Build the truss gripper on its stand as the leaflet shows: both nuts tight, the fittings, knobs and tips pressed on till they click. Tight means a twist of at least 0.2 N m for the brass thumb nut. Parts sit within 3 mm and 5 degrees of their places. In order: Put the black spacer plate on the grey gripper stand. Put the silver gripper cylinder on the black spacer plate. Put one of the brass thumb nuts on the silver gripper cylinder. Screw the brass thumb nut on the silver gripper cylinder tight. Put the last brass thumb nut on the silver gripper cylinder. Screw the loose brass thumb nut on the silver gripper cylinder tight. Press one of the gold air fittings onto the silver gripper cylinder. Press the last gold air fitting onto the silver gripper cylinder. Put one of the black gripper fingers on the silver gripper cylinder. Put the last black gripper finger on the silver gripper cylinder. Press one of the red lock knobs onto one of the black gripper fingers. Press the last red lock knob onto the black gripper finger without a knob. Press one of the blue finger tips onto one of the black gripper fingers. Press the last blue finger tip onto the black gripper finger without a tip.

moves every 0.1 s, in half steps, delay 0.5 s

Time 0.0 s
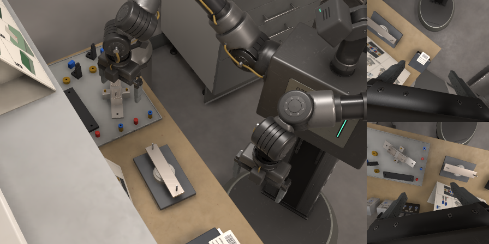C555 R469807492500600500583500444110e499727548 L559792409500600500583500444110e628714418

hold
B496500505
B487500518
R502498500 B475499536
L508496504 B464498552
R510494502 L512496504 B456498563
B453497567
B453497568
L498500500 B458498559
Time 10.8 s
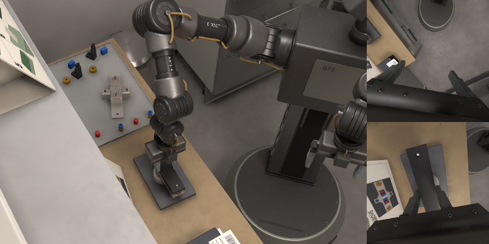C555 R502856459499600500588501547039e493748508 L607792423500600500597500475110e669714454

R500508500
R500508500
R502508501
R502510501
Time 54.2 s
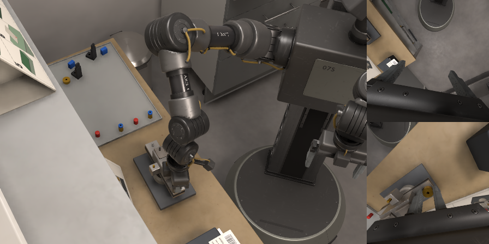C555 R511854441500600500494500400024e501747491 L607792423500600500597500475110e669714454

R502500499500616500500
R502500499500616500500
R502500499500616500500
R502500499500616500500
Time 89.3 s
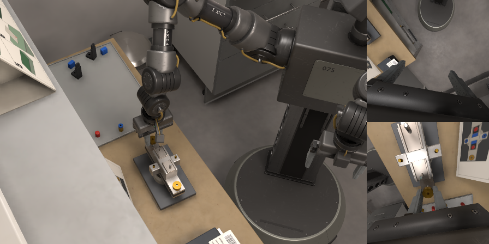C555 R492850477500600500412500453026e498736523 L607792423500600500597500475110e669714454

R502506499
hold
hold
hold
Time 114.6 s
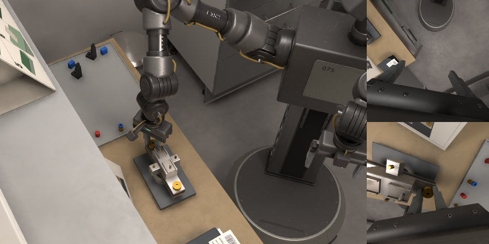C555 R492855477500600500425500566026e493744524 L607792423500600500597500475110e669714454

R504500499502614501500
R504500499502616501500
R504500499502614501500
R504500499502614501500
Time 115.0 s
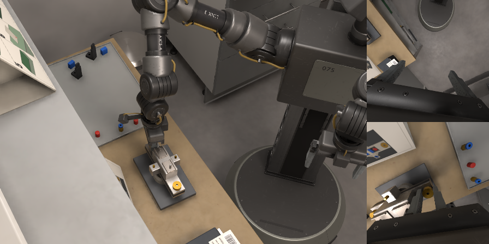C555 R492855478500600501494499600026e491746526 L607792423500600500597500475110e669714454

R502500499500614500500
R502500499500616500500
R503500497500614500500
R503500497500614500500
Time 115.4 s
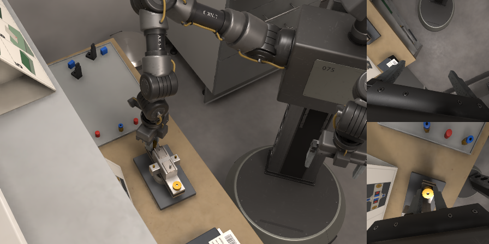C555 R492855478500600501567499574026e490748527 L607792423500600500597500475110e669714454

R503500497500612500500
R503502497499596502500e498504501
R502502499499572502500
R502502499500540500500
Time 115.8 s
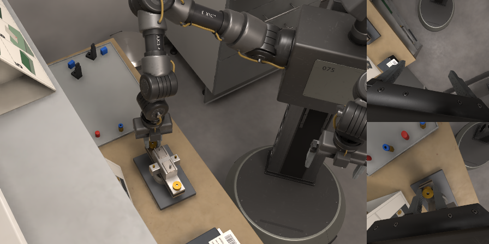C555 R492855478501600501600499504026e488751528 L607792423500600500597500475110e669714454

hold
hold
R502502499500500500500
hold
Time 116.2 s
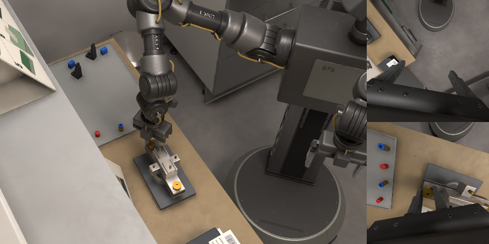C555 R492855478501600501579500438026e488752529 L607792423500600500597500475110e669714454

hold
hold
R500500500500500500500
hold
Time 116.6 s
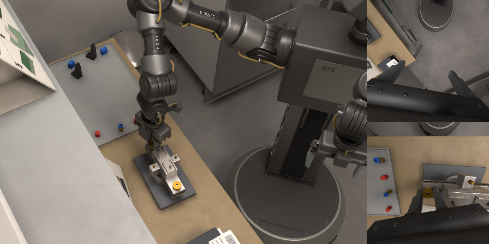C555 R492855478501600501570500429026e488752529 L607792423500600500597500475110e669714454

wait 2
R501500498500474500514
R503500497500446500507
R501500496500416500500
R501500498500396500500
R500500500501386498500
R500500500501386498500
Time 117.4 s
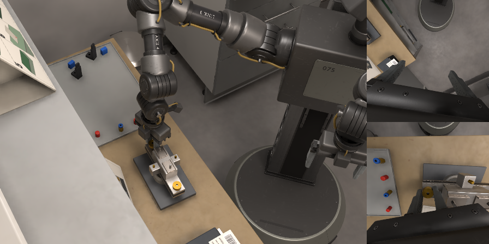C555 R492855478501600501571500429026e488752529 L607792423500600500597500475110e669714454

R499500502500386500500
R500498500498384499500
R502498501499384498500
R502498501501384498500
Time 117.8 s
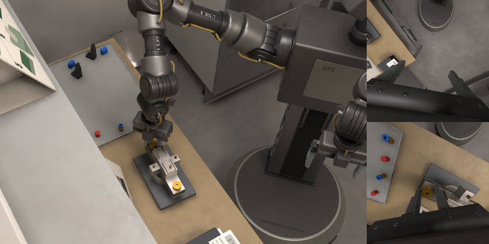C555 R492855477501600501598500482033e489750527 L607792423500600500597500475110e669714454

R500500500500386500500e509484488
R500500500498386499500
R500500500498386499500
R500500500499386498500
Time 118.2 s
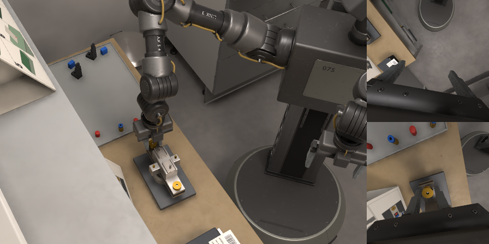C555 R492855477501600501582499557033e490748526 L607792423500600500597500475110e669714454

R500500500500384500500
R500500500500384500500
R502500501500384500500e509486490
R502498501499384498500
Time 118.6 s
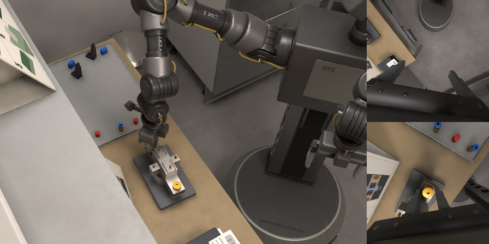C555 R492855477500600501526499596033e491746525 L607792423500600500597500475110e669714454

R502498501499384498500
R500500500499386498500
R499500502500384500500
R500500500498386499500e511486491
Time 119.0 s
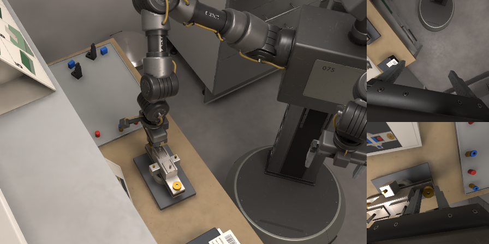C555 R492856477500600501441499581033e493744523 L607792423500600500597500475110e669714454

R500500500498386499500
R500500500501386498500
R500498500500384500500
R500500500498384499500
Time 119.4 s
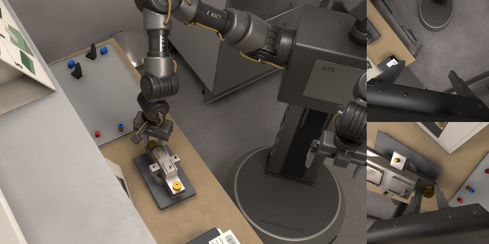C555 R493855477501600501403500524033e494742522 L607792423500600500597500475110e669714454

R502500501499384498500
R500500500501390498500
R500498500500404500500
R500498500500430500479
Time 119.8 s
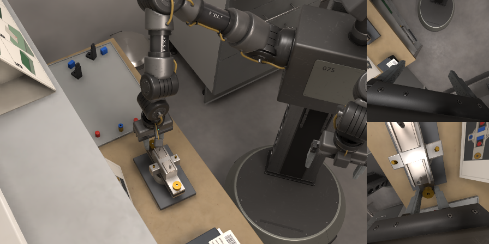C555 R492855477501600501420501440033e496739520 L607792423500600500597500475110e669714454

R500498500500482500500
R500500500500534500500
R500500500500578500500e496504505
R502500499500602500500
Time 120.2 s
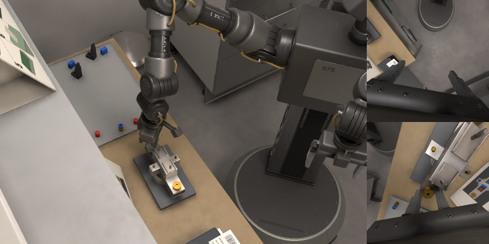C555 R492856477501600501485501401033e497738518 L607792423500600500597500475110e669714454

R501500498499614502500
R500502500501614502500
R500502500501614502500
R502502501500616500500
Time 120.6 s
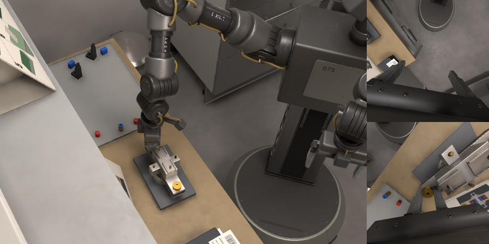C555 R492855477501600501489501401026e497738519 L607792423500600500597500475110e669714454

R502502501500616500500
R502502501499616502500e495508505
R502502501501614502500
R502502501502616501500
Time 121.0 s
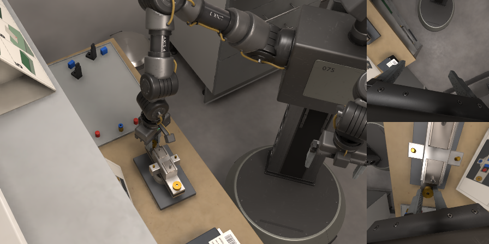C555 R492855477500600501423501436026e495740520 L607792423500600500597500475110e669714454

R502502501502616501500
R502502501502614501500
R502502501501614502500
R504502501501616502500
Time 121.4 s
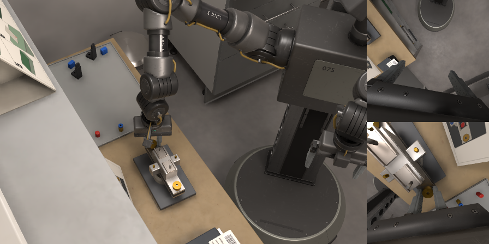C555 R492855477500600500401500511026e494742522 L607792423500600500597500475110e669714454

R504502501502616501500
R504502501502614501500e496508501
R504502501502614501500
R504502499502614501500
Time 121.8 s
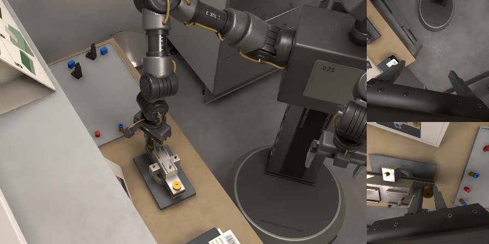C555 R492855478501600501438500578026e492744524 L607792423500600500597500475110e669714454

R504502499502616501500
R504502499502616501500
R504502499500616500500
R504502499500614500500
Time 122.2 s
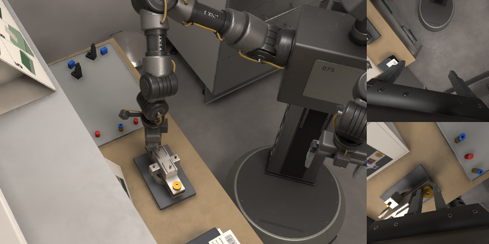C555 R492855478500600501512499599026e491746525 L607792423500600500597500475110e669714454

R504502499500616500500
R504502499500616500500e495508503
R502502499500616500500
R504502501502610499500
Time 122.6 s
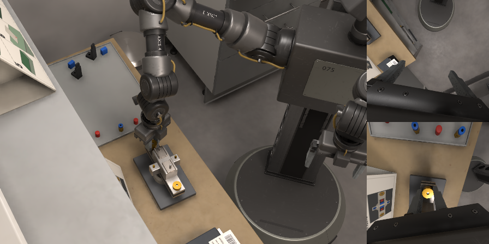C555 R492855478500600501579499561026e490749527 L607792423500600500597500475110e669714454

R504502501501580498500
R504502501500546500500
R502500501500480500500
hold
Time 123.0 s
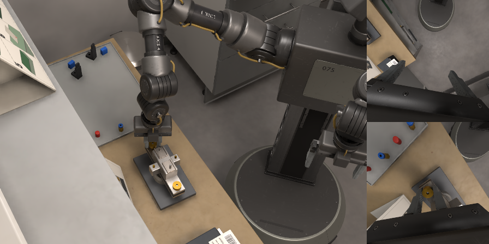C555 R492856477500600501599500486025e488750528 L607792423500600500597500475110e669714454

hold
hold
hold
R500498500500496500515
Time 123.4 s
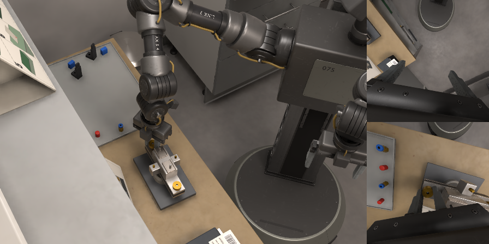C555 R492856477500600501583500444024e488752528 L607792423500600500597500475110e669714454

R500498500500498500509
hold
hold
hold
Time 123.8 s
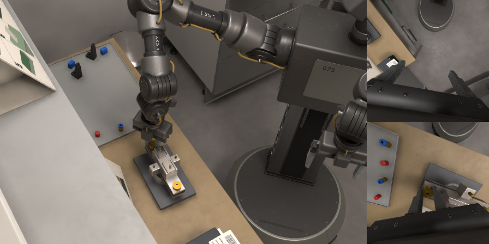C555 R492856477501600501589500455024e488751528 L607792423500600500597500475110e669714454

R500498500500498500500
hold
hold
hold
hold
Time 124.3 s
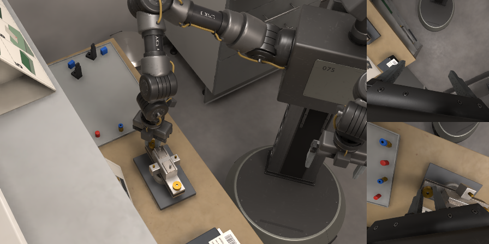C555 R492856477501600501589500455032e488751528 L607792423500600500597500475110e669714454

R506480508500498500500
R513464520500492500500
R526468551500476500500
R534486580500458500497
R522504601500444500507e504512599
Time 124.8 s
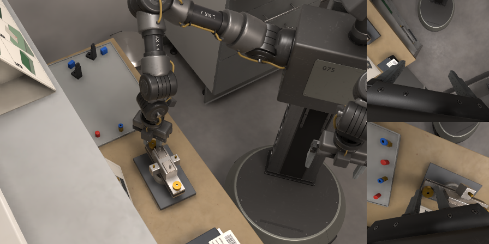C555 R492855477501600501590500456033e488751528 L607792423500600500597500475110e669714454

R500512606500438500500e512508601
R482520603500436500500e520502595
R472522594500436500500
R470526581500446500500
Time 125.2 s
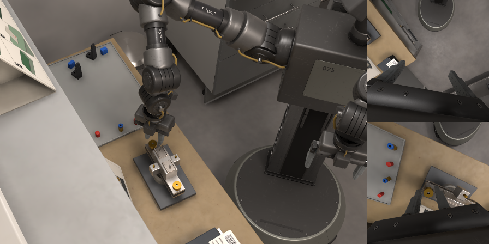C555 R495850484500600501594500466033e489750539 L607792422500600500597500475110e669714454

R471528569502456501500
R479534548502470501500
R486536527502480501500
R493526511
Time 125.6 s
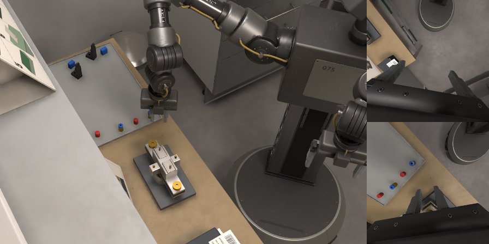C555 R495853504500600500600500508030e493750558 L607792423500600500597500475110e669714454

hold
R500500500499500502500
hold
hold
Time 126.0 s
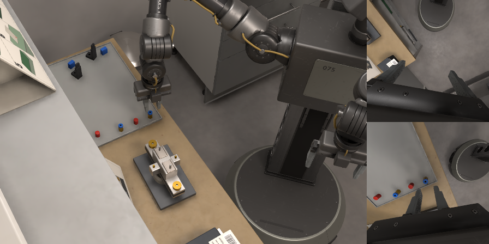C555 R490859516500600500594500535030e494752564 L607792423500600500597500475110e669714454

R498516499
R498534501
R498542501
R498538499
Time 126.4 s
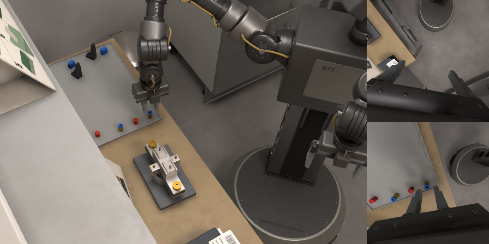C555 R489862517500600500593500537030e494752564 L607792423500600500597500475110e669714454

R500530500
R502522501
R502512501
R501506498
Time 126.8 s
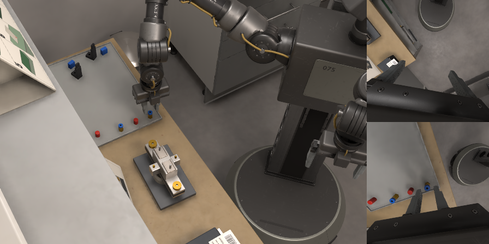C555 R489866517500600500593500537030e492756563 L607792423500600500597500475110e669714454

hold
hold
hold
R500498500498500499477
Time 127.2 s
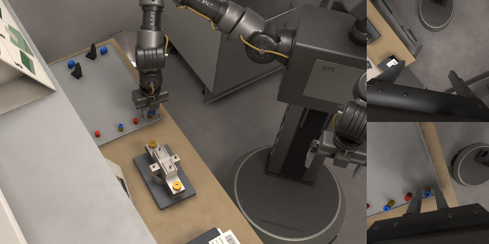C555 R489872517500600500593500537030e490760562 L607792423500600500597500475110e669714454

hold
R500500500500500500500
hold
hold
hold
